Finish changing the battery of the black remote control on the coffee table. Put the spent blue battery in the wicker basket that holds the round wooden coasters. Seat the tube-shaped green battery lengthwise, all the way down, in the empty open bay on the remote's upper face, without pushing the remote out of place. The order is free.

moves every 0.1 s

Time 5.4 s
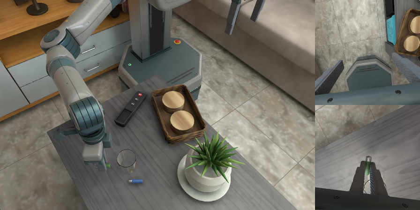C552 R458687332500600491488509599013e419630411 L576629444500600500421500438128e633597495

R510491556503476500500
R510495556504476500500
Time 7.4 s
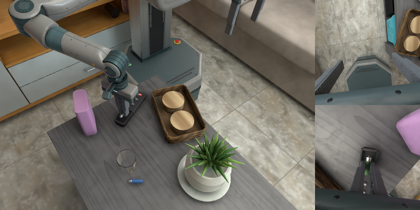C552 R467699392500600500411500545013e392615429 L576629444500600500421500438128e633597495

hold
R500499500
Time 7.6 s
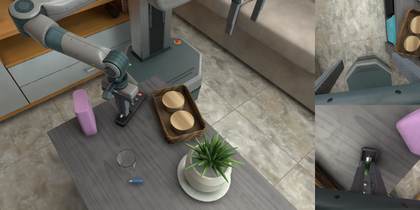C552 R467699393500600500411500545013e392615429 L576629444500600500421500438128e633597495

hold
hold
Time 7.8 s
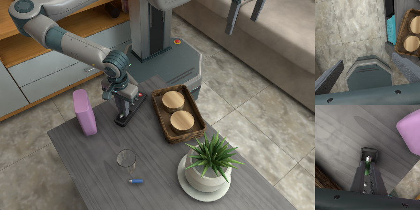C552 R467699392500600500411500545013e392615429 L576629444500600500421500438128e633597495

hold
R500502501
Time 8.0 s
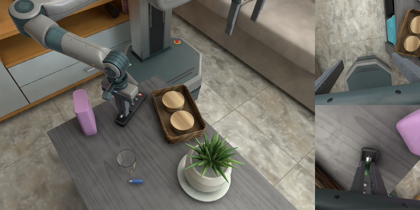C552 R467699392500600500411500545013e392615429 L576629444500600500421500438128e633597495

R500505501
R500508501
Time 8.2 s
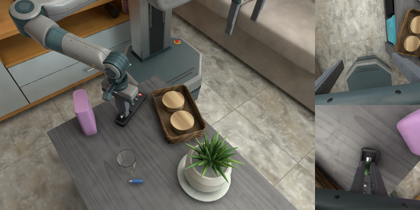C552 R467700392500600500411500545013e392615429 L576629444500600500421500438128e633597495

R500510501
R500510501
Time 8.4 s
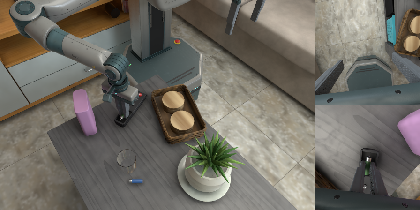C552 R467702392500600500411500545013e392616429 L576629444500600500421500438128e633597495

R500509501
R500507501
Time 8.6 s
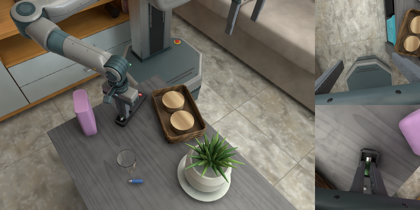C552 R467704392500600500411500545013e393616429 L576629444500600500421500438128e633597495

R500504501
R500502501
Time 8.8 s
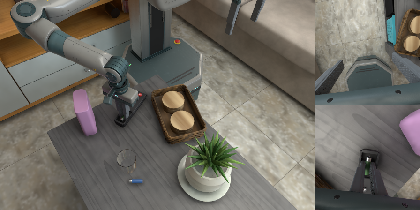C552 R467705392500600500411500545013e393617429 L576629444500600500421500438128e633597495

R500500501500500501514
hold
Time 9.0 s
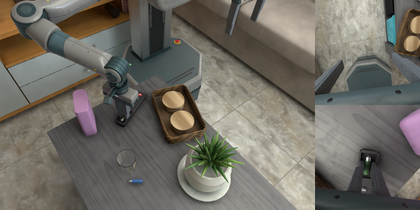C552 R467705392500600500411500545019e393617429 L576629444500600500421500438128e633597495

R500499501500500500497
hold
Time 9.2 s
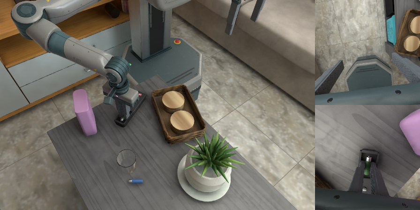C552 R467705392500600500411500545015e393617429 L576629444500600500421500438128e633597495

hold
hold
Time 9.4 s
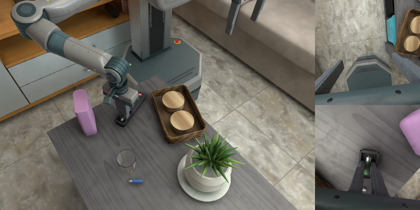C552 R467705392500600500411500545015e393617429 L576629444500600500421500438128e633597495

hold
hold
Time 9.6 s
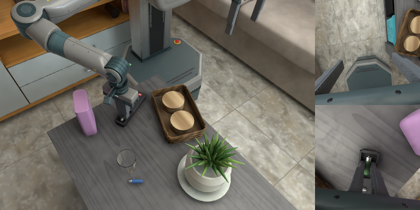C552 R467705392500600500411500545015e393617429 L576629444500600500421500438128e633597495

R500494501
R500488501
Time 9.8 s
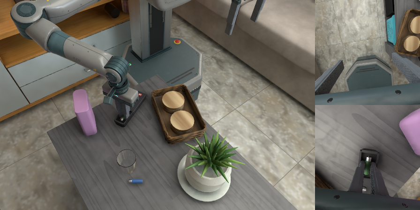C552 R467705393500600500411500545015e393617429 L576629444500600500421500438128e633597495

R500480499500501500500
R501476496500504501500
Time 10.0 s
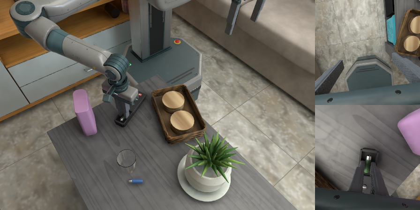C552 R467701392500600500411500546015e392616429 L576629444500600500421500438128e633597495

R505472484500510501500
R509472470501516502500
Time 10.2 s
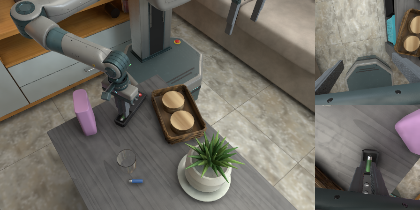C552 R468697389499600500414499551015e393616429 L576629444500600500421500438128e633597495

R512474458501521502500
R513478452501523502503
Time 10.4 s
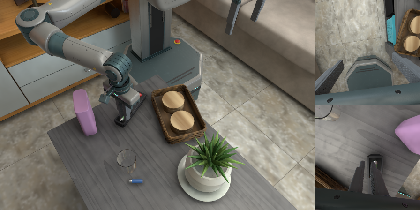C552 R470692382499600501422498562015e397620425 L576629444500600500421500438128e633597495

R514482449501523502500e538528472
R514484448501523502503
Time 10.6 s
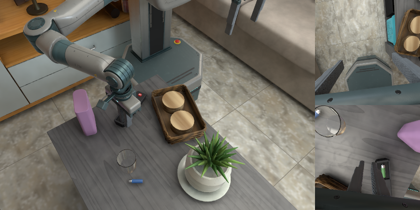C552 R473690373498600503431497572021e403625421 L576629444500600500421500438128e633597495

R514486447501523502500
R515488447501524502503
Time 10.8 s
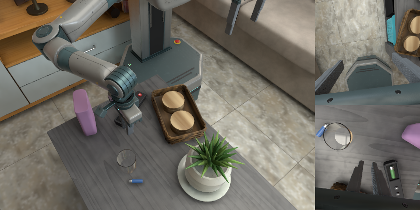C552 R475687364498600505441495581024e410629416 L576629444500600500421500438128e633597495

R515490447501524502500
R515491447501523502500
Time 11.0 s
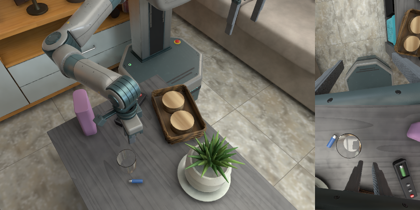C552 R478686354498600507454493588024e419632412 L576629444500600500421500438128e633597495

R515492446501523502500
R515493446501523502500
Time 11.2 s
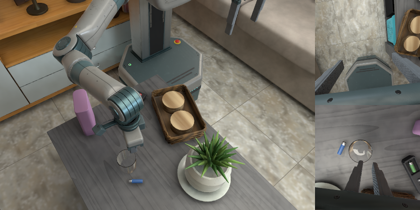C552 R481685345498600509466491594024e429633407 L576629444500600500421500438128e633597495

R515494448500523502500
R514496450500522501500
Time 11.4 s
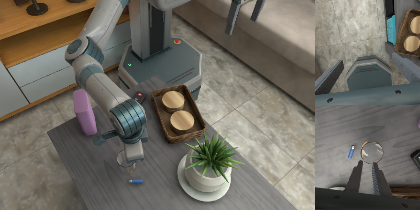C552 R484684336499599510479490597024e440632403 L576629444500600500421500438128e633597495

R512506457500519501500
R510518464500516501500
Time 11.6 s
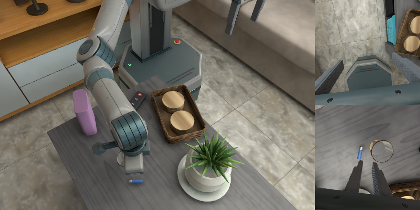C552 R486685329500599512491488599024e451629400 L576629444500600500421500438128e633597495

R506529476499511502500
R503534487
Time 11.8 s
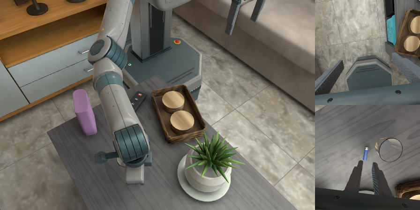C552 R488690325500599512497488599024e460627398 L576629444500600500421500438128e633597495

R499528496
R499516499
